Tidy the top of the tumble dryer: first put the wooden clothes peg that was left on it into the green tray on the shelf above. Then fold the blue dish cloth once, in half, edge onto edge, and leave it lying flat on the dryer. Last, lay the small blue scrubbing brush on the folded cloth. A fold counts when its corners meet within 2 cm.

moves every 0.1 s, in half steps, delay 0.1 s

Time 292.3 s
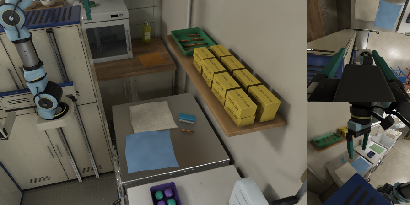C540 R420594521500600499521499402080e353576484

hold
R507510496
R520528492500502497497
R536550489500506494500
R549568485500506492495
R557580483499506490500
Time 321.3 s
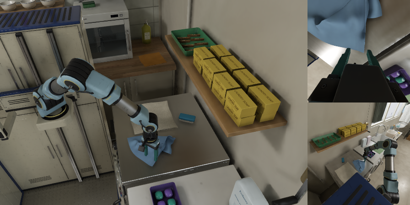C540 R486743431498600501583502445048e424616432

R497506497500504500500
R496522493500510500500
R496532490500512500500
R495532488500514500500
R495528491500510500500
R497526497
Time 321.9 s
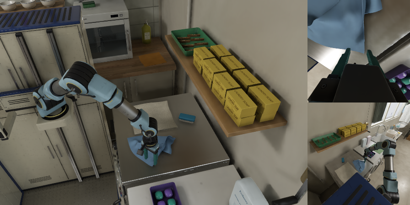C540 R485749429498600501578503438048e426619431

R499520499499502499500
R497512500
R499506501
R499504501
R500502500
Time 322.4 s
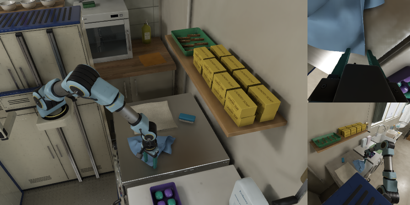C540 R485754428498600501577502436048e428622431

R500502500
R497504503500500500492
R494504505
R491502505500500500487
R491504505
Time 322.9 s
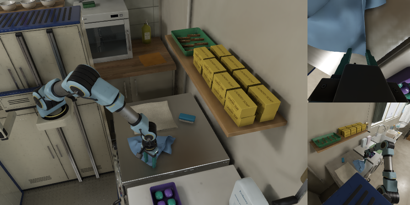C540 R484754429498600501577502436032e428622431

R494504505500500500490
R493502507500500500490
R491504505499500499490
R490504507499498499490
R490504507500498500493
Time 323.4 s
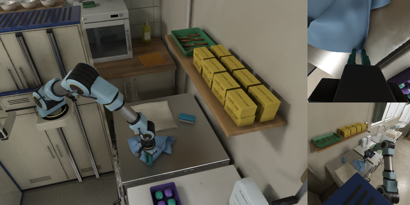C540 R482754430499600501577502436013e428621432

R490504507500500500493
R491504508
R491504508
R491504505
hold
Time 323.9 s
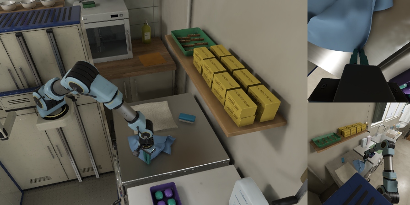C540 R481754432499600501577502436006e428619433

hold
hold
R499498501
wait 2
R496500501
R491484502503504503500
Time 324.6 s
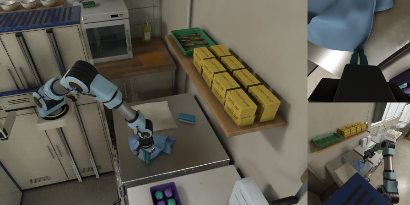C540 R480753432498600501577502436005e427619433

R487466504504508504500
R485448511505510506495
R484440518505512506500
R483444520499518499500
R489450524489522491500
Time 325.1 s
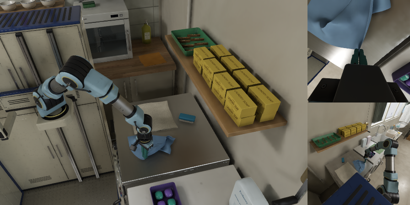C540 R477743434495600505572507431002e422613434

R491454529484524488500
R493458531481526488500
R490462533481526488500
R487466536481526488500
R480472537479526489500
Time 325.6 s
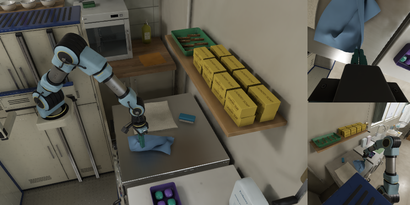C540 R474731443506599489552487415002e416596458

R475476538478524490500
R470478538478524490500
R468482537478524490500
R469486531482522492500
R475490526485518495500
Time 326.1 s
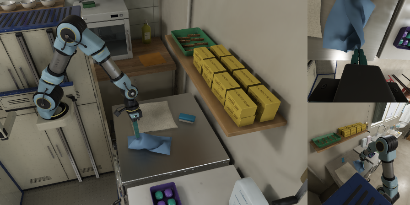C540 R468726453510595470532468411002e413591479

R485494513492510497500
R496498504496504498500
hold
hold
hold
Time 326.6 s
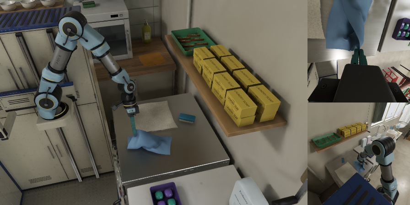C540 R465724456510592462523461411002e411590487

hold
hold
hold
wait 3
R491514487503506500500
R483528472504514502500
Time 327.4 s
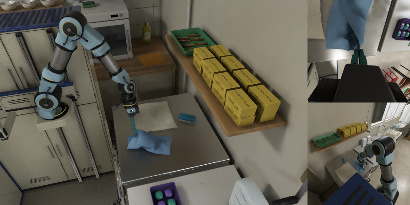C540 R464726455509592463522461410002e412591486

R481536464506516500500
R479536465504516499500
R477536480500514500500
R479532500497510500500
R483522526490504498500
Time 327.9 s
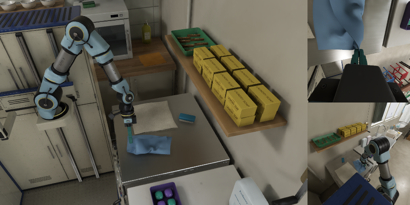C540 R459735449504593464511464407002e419595485

R488512546485496498500e506516575
R489510553482494498500e502518579
R489512550480494496500e502522574
R491510543482494498500e503520560
R491508535485494498500e504516543
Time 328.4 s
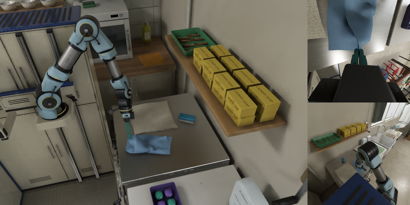C540 R456739462507587451513450414002e421600503

R496504520
hold
R499500501500500500500
hold
hold
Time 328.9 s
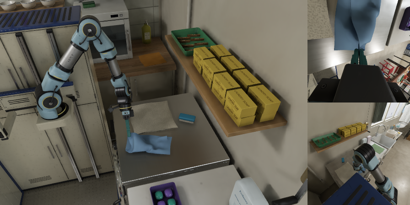C540 R456740465509584446514446417002e422602509

hold
R490506504496502498500e505508506
R481514512490504498500e511516515
R479520516487504498500e517526522
R482526516487504498500e523530522
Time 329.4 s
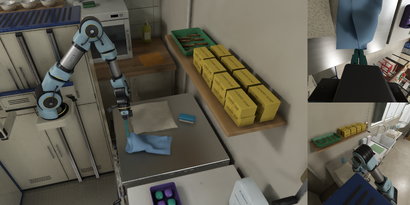C540 R453743468509581441512441420002e424605512

R487530515487504498500e529536523
R491530514487502498500e530540521
R492526510489502499500e526536520
R495520507490502498500e521530514
R498512504
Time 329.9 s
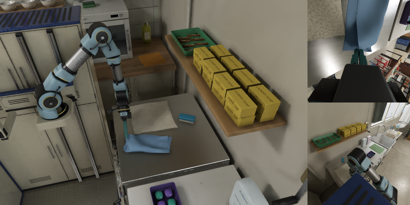C540 R451750471508574433509433426002e430614516

hold
hold
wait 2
R499498501500500500511
R498496504e503496489
R498496504
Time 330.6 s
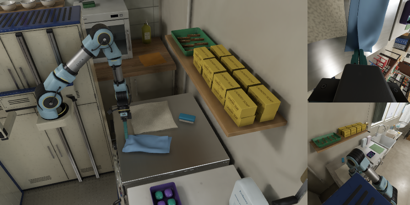C540 R451751471508573432509432427005e432616517

R500494503
R498484515e495486486
R496468525e492474470
R499456525e486466461
R503454524501500501508e482462457
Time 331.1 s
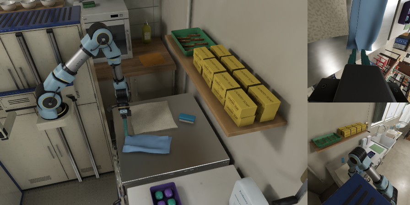C540 R450746476508573432509432427013e430610510

R506460516511502501500e482458441
R508466509521502502512e480454424
R510472502528504504500e473452419
R511474498534504504512
R513474494535504503500
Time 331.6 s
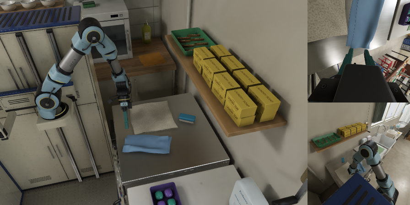C540 R452737479506582443508442419031e425601496

R516472491535504503512
R518472487535502503500
R519470485535502503511
R520470487535504503500
R520470487535504503511
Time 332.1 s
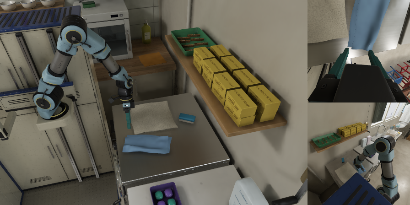C540 R457729476502597475507475403062e412591471

R519470485534502504500
R518472487532502503500
R510482493521502502500
hold
hold
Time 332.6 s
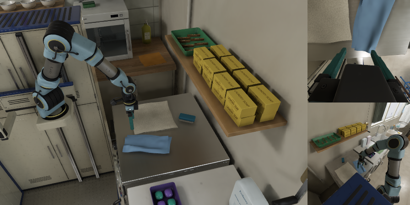C540 R461723473500600500505500400072e406590457

hold
R494518487500510500496
R486538472500522500491
R479552465500530500500
R477558459500536500494
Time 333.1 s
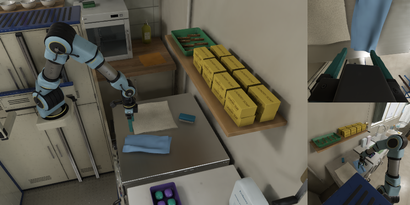C540 R460727470500600500497500400063e408592456

R477562459500538500500
R479564462500534500500
R484564471499524499500
R490562482499512499500
R495550494
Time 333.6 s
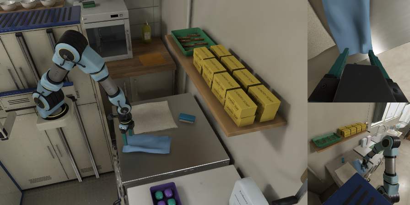C540 R454744460500600501467501406057e418599454

R499536499
R500518500
hold
hold
hold
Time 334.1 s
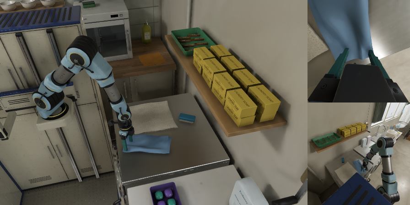C540 R454752460500600500465500406057e425604455

R499500499
R499502499
R499502501
R499502501
R500504500
R500504500500502500504
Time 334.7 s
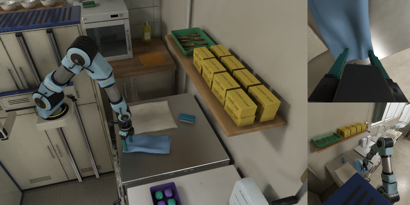C540 R454753460500600500465500406057e426605456

hold
R500502503500500500509
R500502503
R500502503500500500505
hold
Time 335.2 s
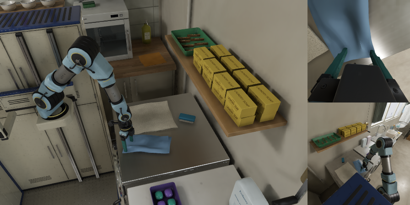C540 R454754460500600500465500406070e427605456

R500502503500500500505
hold
R500502503
hold
hold
hold
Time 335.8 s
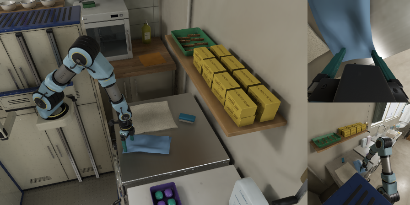C540 R454754461500600500465500406076e427605457

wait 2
R500480500
R501460501
R513440505
R531430510
R554434518500498500500
R572446523501496501500
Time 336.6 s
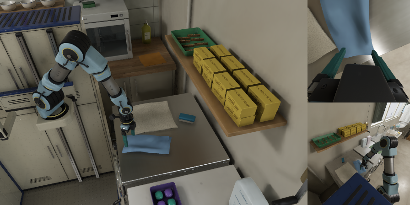C540 R459740462500600500465500406076e417598456

R582456528
R586464530500498500497
R589472530
R591478529501496499500
R592488530e544538504
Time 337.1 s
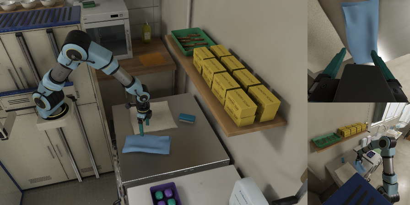C540 R480731468499600500467500406073e422601458

R589494530500498500500e549544507
R582498528499498499500
R572500523499498499500
R557500518
R543500515501498499500
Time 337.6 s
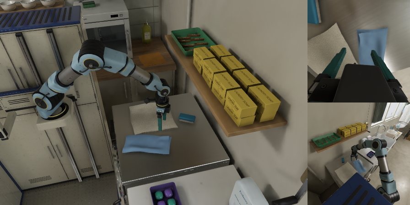C540 R504729475499600500469500405073e434612460

R524498508
R507498502
R500498500499500499500
hold
hold
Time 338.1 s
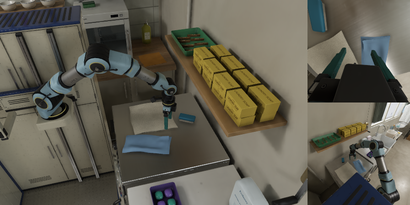C540 R510729477500600500470500405073e438616462

R492506494500514500496
R486514488500528500494
R485518487500534500500
R485518487500536500497
R485518487500536500500
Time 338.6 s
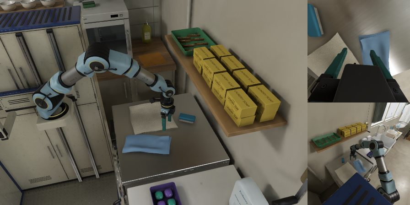C540 R508732475500600500454500411067e438615463

R486516488500534500500
R485516487500534500500
R485516487500534500495
R485518487500534500500
R485518487500534500497
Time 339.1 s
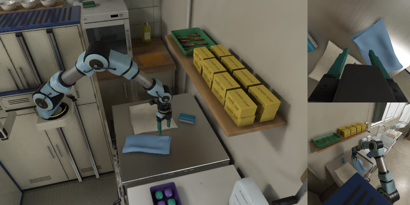C540 R504737472500600500428500431059e438615464

R486518488500534500500e503504500
R486518488499534501500e503504500
R488518489500532500500e504504504
R490522492500528500500e507506507
R492532494500518500500
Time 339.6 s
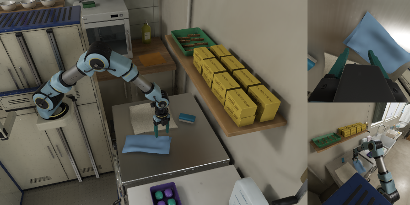C540 R501742469500600500410500457056e438615465

R492540494500506500497
R495536494500500500497
R499528499
R500516500
hold
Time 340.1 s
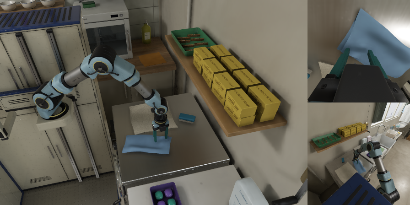C540 R499752468500600500407500464053e442620465

hold
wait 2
R499500501
R499502501
hold
R499502499
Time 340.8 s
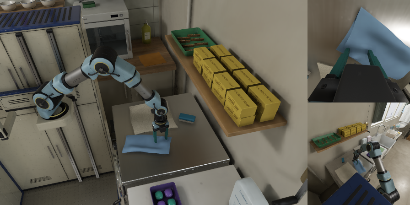C540 R499753468500600500407500464053e442621465

R499504499
R500504500
R500504500500500500506
R500504500
R501504501500502500510
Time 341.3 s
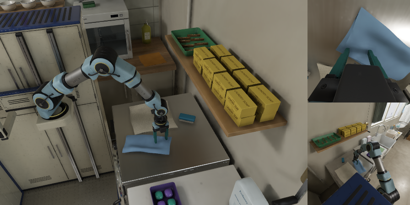C540 R500753468500600500407500464059e443621465

hold
R501504501499500501506
R501502501
R503504503500500500505
hold
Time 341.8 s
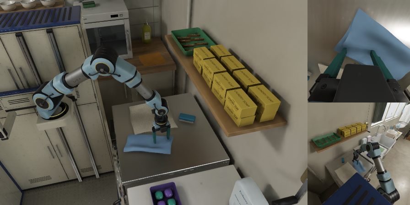C540 R501753468501600500406501465074e443622466

R501502501
hold
R499504501
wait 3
R499478501
R500458503500498503500
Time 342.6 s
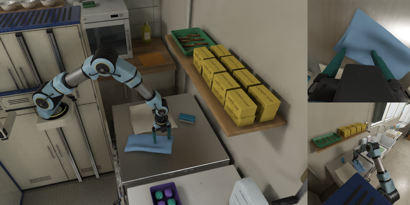C540 R501752468500600500406500465074e442621466

R507448505500496500500
R514452509500490500500
R519458512500480500500
R526466514500468500500
R530472516500464500500
